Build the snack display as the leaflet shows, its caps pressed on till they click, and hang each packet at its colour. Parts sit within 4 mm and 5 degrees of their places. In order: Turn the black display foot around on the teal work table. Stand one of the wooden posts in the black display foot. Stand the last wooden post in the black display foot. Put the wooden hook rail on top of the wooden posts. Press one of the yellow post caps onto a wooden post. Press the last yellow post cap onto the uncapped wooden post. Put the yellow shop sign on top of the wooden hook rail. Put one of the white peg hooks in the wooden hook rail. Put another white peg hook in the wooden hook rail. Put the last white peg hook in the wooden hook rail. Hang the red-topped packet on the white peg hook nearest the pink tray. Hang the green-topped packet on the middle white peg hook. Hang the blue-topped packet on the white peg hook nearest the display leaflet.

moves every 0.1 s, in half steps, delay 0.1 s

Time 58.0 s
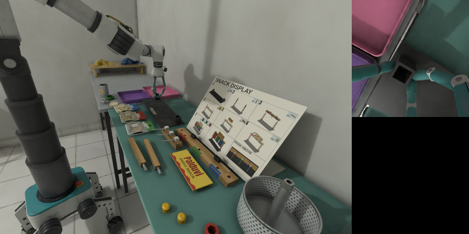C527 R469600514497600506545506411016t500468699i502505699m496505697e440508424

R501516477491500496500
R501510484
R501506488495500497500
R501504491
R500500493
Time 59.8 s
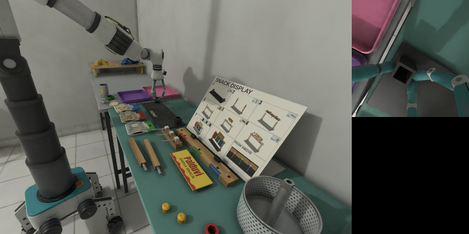C527 R469604511499600501545501411017t500469699i502506699m496506697e437509427

R497496498t500517496i484488492m515490493
Rt500499500i500500501m500500501
Ri501500500m499500500
Rt500498500i501500500m499500500
Rt500499500i501500499m499500499
Rt500498500i502501499m498501499
R496498499t500491500i512505499m487506500
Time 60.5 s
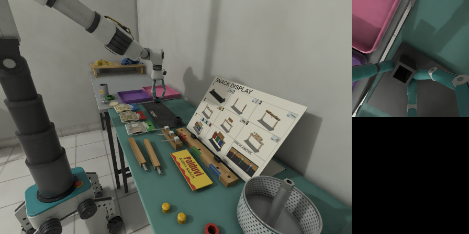C527 R469604511499600501545501411023t500466699i505508700m493508698e437509427

Rt500486500i525510499m476511501
Rt500483500i529513500m474512502
Ri521510500m482509501
Rt500496500
Rt500501500m497501500
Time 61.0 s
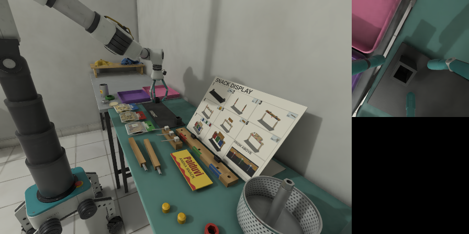C527 R469604511499600501545501411075t500448699i534520699m466520700e437509427

Rt500503500
Rt500504500i501500500m499500500
Rt500505500
Rt500505500
Rt500504500
Rt500504500
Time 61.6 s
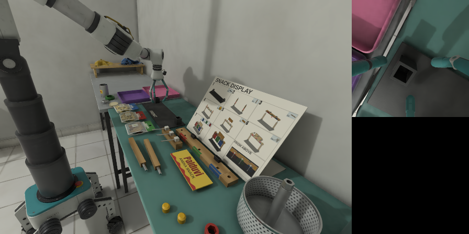C527 R469604511499600501545501411076t500452699i537522699m463521699e437509427

hold
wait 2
R501500496498500499500
R502500494
R500484493499500497500
R499460494499498497500
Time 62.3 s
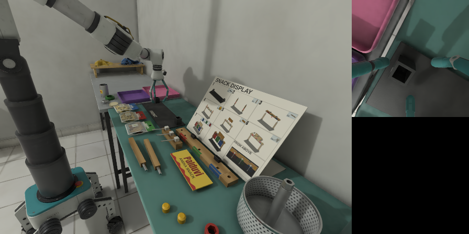C527 R469604511499600500545501411073t500457699i537522699m463521699e436509428

R498444489500488500500
R499438480500476500500
R500444464500458500500
R500454447500444500500e550492430
R500462435502436501500e553490422
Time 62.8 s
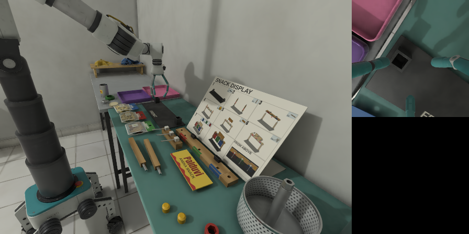C527 R470595508500600500556500417073t500457699i537522699m463521699e443508420

R501468431502432501500
R500472428502432501500
R502476426500432500500
R502478426500432500500
R502480426500432500500
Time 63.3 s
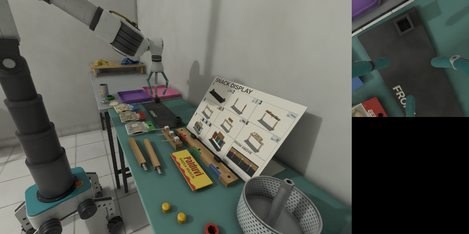C527 R471589495500600502586501450073t500457699i537522699m463521699e453507401

R502482426500432500500
R503482425500432500500e530474424
R502484426500432500500e527470424
R503484425502432501500
R502486426502430501500
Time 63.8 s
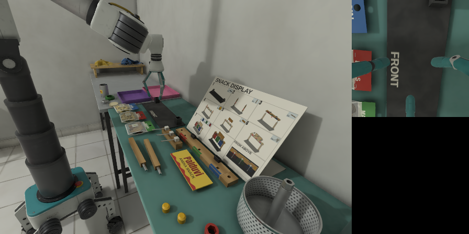C527 R472585477500600503600500504073t500457699i537522699m463521699e460502384

R503486425501430498500
R503490425501432498500
R502492426501432498500
R501494423501432498500
R501496423501432498500
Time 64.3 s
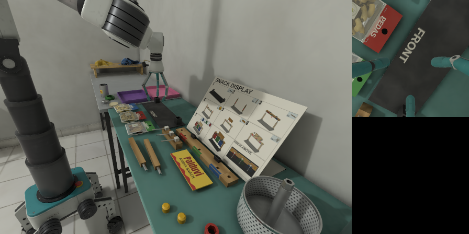C527 R473582461499600504585498553073t500457699i537522699m463521699e463497368

R503496425501432498500
R503498425501432498500
R503498425501432498500e498464431
R503500425502432497500e497460430
R503500425502432497500e493462432
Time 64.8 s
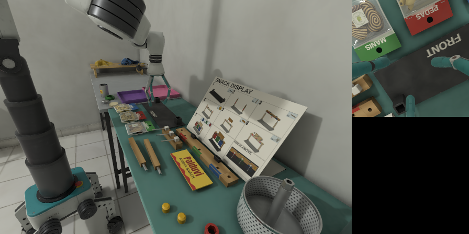C527 R474582444499600505548496588073t500457699i537522699m463521699e463490352

R503504425502432497500
R503504425502432497500
R500506425502430497500
R500504425502430497500
R502504426502432497500
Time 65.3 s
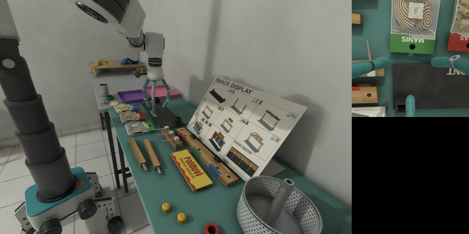C527 R475584428498600506499494600073t500457699i537522699m463521699e460483338

R503506425502432497500
R503508425502432497500
R503508425502432497500
R503508425503432495500
R502508426503432495500
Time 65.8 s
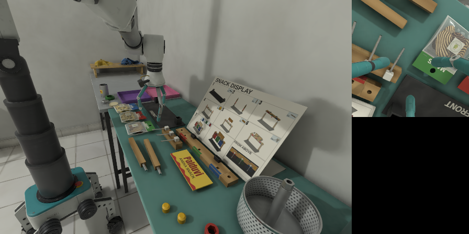C527 R476585414498600507454493589073t500457699i537522699m463521699e456476325

R502510426503430495500
R502510426503430495500
R503510425503432495500
R503510425502432494500
R502512426502432494500
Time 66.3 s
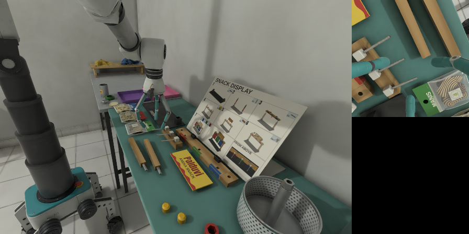C527 R477588396497600509414493550073t500457699i537522699m463521699e450469315

R502512426504432493500
R502512426504432493500
R503512425504432493500
R503512427503432492500
R502512436502440494500
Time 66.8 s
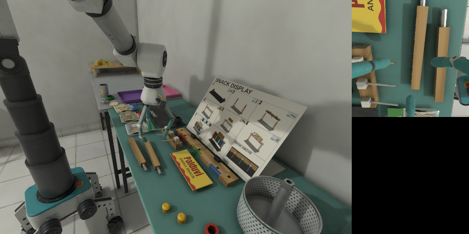C527 R478591380497599510400497501073t500457699i537522699m463521699e445463308

R501510445502450497500
R501508452502460497500
R500506457502470497500
R497504472501482498500
R497500486
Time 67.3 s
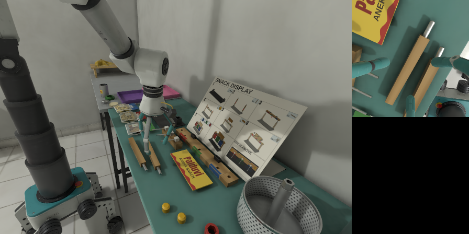C527 R479594369496599510406500467073t500457699i537522699m463521699e442459305

hold
hold
hold
R496510502t500506500i496497500m505497500
R495522504t500511500i491494500m510494500
R495532504t500512500i490494500m510494500
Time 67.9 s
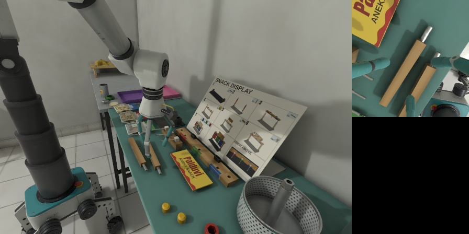C527 R479595366496599511408500462071t500458699i537522699m464521699e442458305

R497534505t500503499i496498499m504498499
R496534507t500513497i484491496m516490496
R497532505t500502500i498499500m502499500
R495532504t500510498i489494498m511494497
R495532504t500495502i506503503m493504502
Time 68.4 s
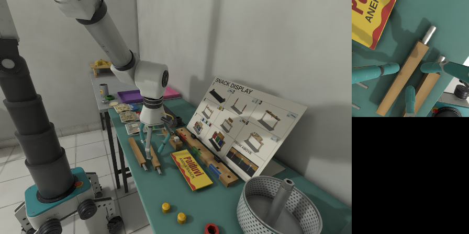C527 R479602367496599511407500462034t500475698i520512697m481511697e444463307

R496530502
R495526504
R496516502
hold
hold
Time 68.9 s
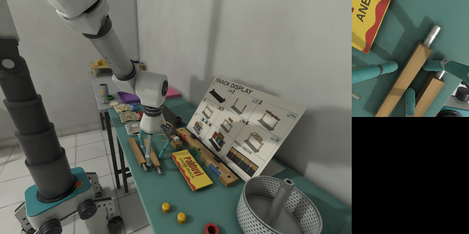C527 R479609367496599510408500462046t500471700i525515700m474515699e446467310

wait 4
R496496502
hold
hold
hold
R497498501t500512500i492495500m508495500
hold
hold
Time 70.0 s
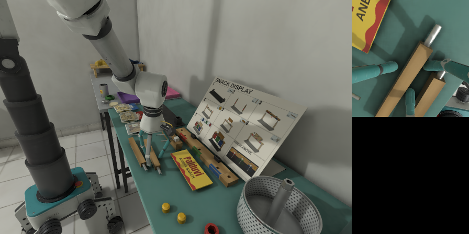C527 R479609368496599511408500462043t500473700i524514700m475514699e446467310

Rm503498500
Rt500504499i497498499m504498500
Rt500506498i496498498m505497500
Rt500508498i495497498m506496500
Rt500508497i495496498m504495499
Rt500509498i497495499m502494499
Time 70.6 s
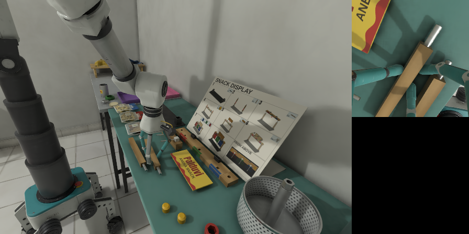C527 R479609368496599511408500462025t500482700i516511699m484511700e446467310

Ri499494500m500493498
hold
hold
R497476501501498498500
R495452504501496496500
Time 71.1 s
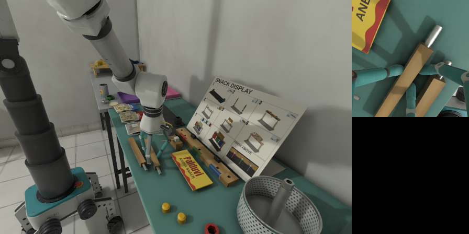C527 R479609368496599511408500462025t500482700i516511700m484510700e446467310

R494426515503488488500
R490412529506480480500
R486410549508474474500
R484416566509470470500
R483426583507470468500
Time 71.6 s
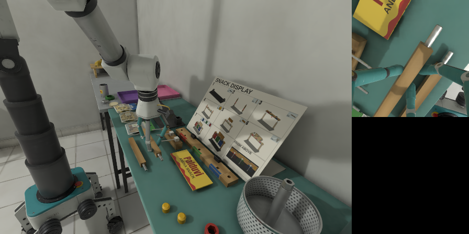C527 R478595372505599513412511453025t500482700i516511700m484510700e442459305

R483436593508468467500
R484444598506468466500
R482450601505468465500
R483454604505470465500
R483458607503470463500
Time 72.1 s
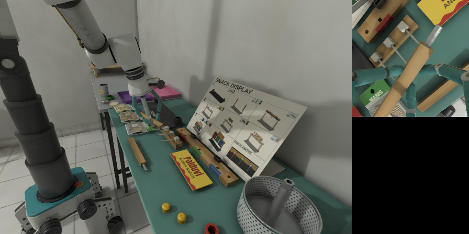C527 R477582389523595520429530437025t500482700i516511700m484510700e442459305

R483464607500470464500
R484466610499472463500e535560545
R485468608499472463500
R484468610497472462500
R484472610495474461500
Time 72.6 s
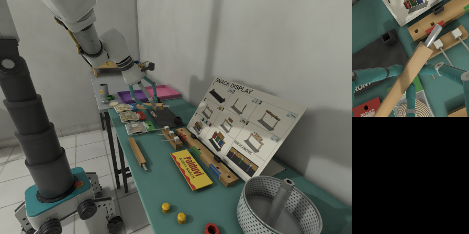C527 R475573415544585528458547423025t500482700i516511700m484510700e449472314

R484474610495476461500
R484476610494476459500
R484478610492476458500
R484480610489478459500
R483482611489480459500e518564609
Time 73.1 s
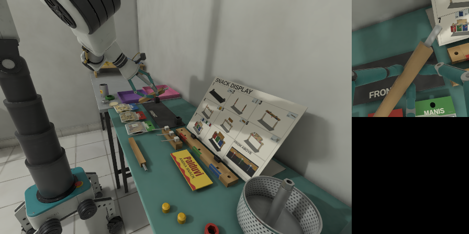C527 R474568437559573534485552416025t500482700i516511700m484510700e456490333

R484484612489480459500
R484486612489480459500
R484490612488482458500
R484492612488484458500
R484494612486486457500
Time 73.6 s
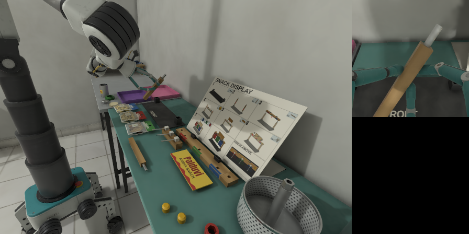C527 R472564464575554540516543411025t500482700i516511700m484510700e458503358

R484498612485486458500
R486504614483488457500
R487508612483488457500
R487512612483490457500
R486516609484492460500
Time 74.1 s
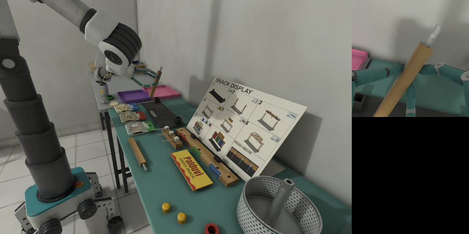C527 R470563486584535542534526410025t500482700i516511700m484510700e453512385

R488518600484494463500
R489520587485496468500
R491520567490496476500
R492516550492496483500
R494510530
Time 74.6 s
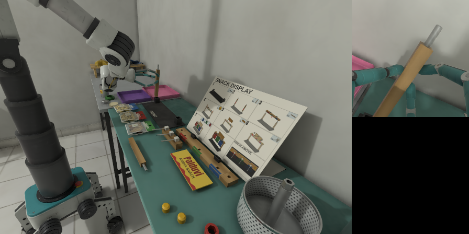C527 R469566509589514543543503410025t500482700i516511700m484510700e443517407

hold
hold
hold
R497496501
hold
R496498499
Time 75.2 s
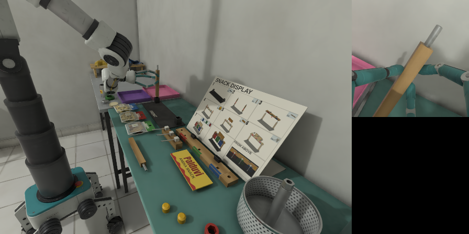C527 R468568513589512544544499410025t500482700i516511700m484510700e440518411

R492502497501498496500
R488506497500498493500e496502507
R488508497
R492510497
R496512499
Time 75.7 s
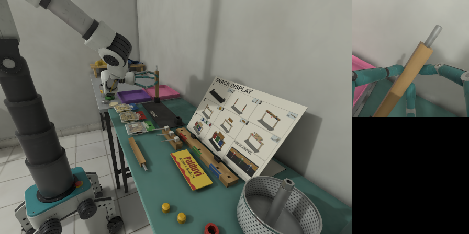C527 R467569513589509545545498411025t500482700i516511700m484510700e440518411

R497512498
R497512501
R498512499
R497512501
R496512499
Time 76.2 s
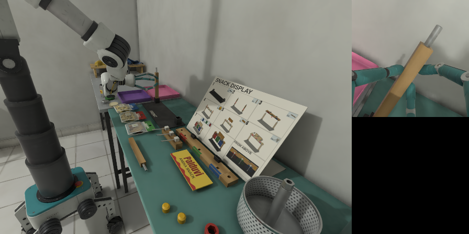C527 R467571513589509545545498411025t500482700i516511700m484510700e438519412

R496512499
R497512501
R497512501
R499512502
R500512500
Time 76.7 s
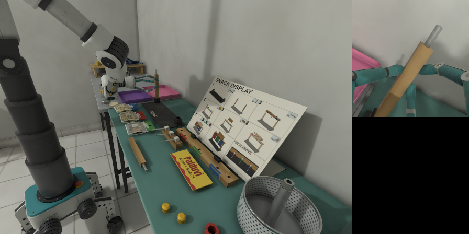C527 R467575513589509545545498411025t500482700i516511700m484510700e437521412

R500510500499500502500
R500510500
R500510500499500502500
R499512502499500502500
R497510501
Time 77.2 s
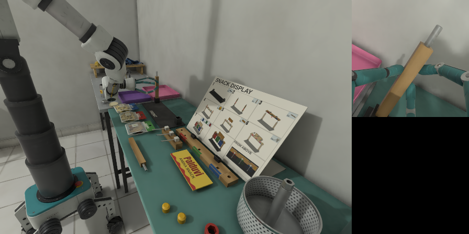C527 R467578513589510545545498411025t500482700i516511700m484510700e435521412

R497506501
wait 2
Rt500501500i501499500m499500500
R492500497t500501500i501500500
R476498489t500499500
R458496476501500503500i501500500m499500500
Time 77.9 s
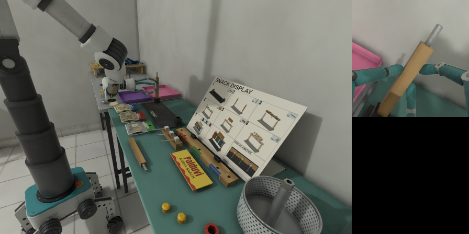C527 R467579513589510545545498411026t500481700i517511700m484511699e435522413

R445492456504500512500t500498500i501501500m498500500
R446490434509502523500t500498500i502501500m497501500
R456492415514504533500t500493500i506503500m493503500
R468496404516506540500t500489499i510505499m490506500
R480498397517508543500t500490499m492504500e544490402
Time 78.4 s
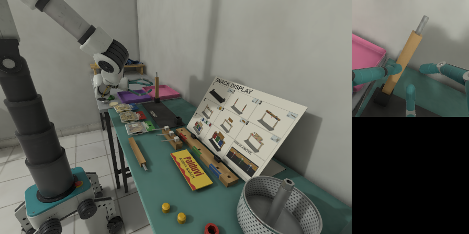C527 R458579502587519545544507411034t500477700i519513700m480512700e438523404

R489498396517510543500i505502500
R494500395517512543500
R497502394515512542500
R500500393514514543500
R502502393514516543500
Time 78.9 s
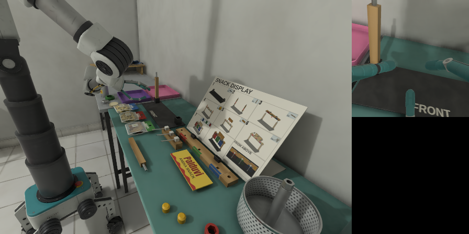C527 R455581480580542543532531410052t500467699i528517700m472516700e447520381

R504502394514518543500
R506504395512518542500
R506504395511518541500
R508504395510520543500
R508504395510522543500
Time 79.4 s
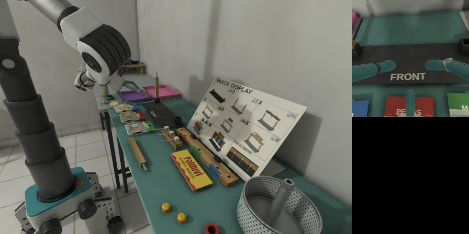C527 R455584456568562539508546412052t500467699i528516700m472516700e451512356

R510504396508524542500
R510504396506524541500
R512506397506524541500
R513506398504526541500
R515506396504528541500
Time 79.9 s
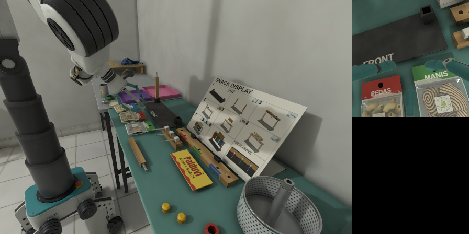C527 R457586435554578533480550415052t500467699i528516700m472516700e452497332

R515506396502528540500
R514506394500528539500
R515506396500528539500
R515506396498530539500
R516508397496530538500
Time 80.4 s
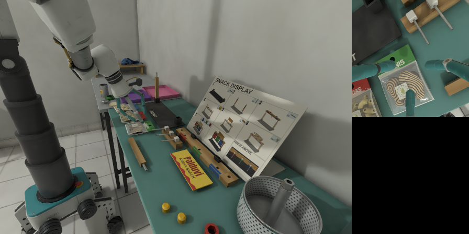C527 R459589410532591525447539425052t500467699i528516700m472516700e448477315

R519508397494532537500
R519508397493532536500
R519508397493532536500
R517508403492530533500
R516508409491528530500
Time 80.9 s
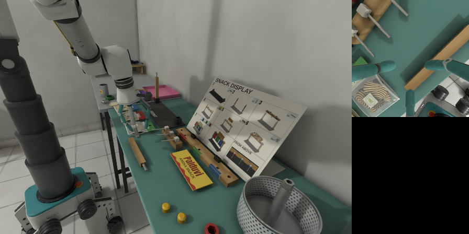C527 R462592389513598517425521437052t500467699i528516700m472516700e443462306

R509506422490524525500
R508504435492518519500
R504502459495510511500
hold
hold
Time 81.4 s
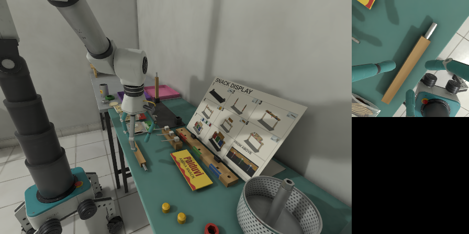C527 R464594370495599511412501452052t500467699i528516700m472516700e440457303

hold
hold
R494518501
R493540503
R493560507499500502500
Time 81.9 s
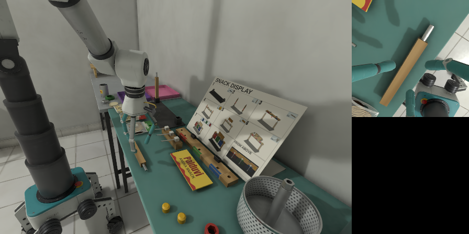C527 R464596369495599511412500453052t500467699i528516700m472516700e440457303

R493564510
R494558508
R495544504
R494526501
hold
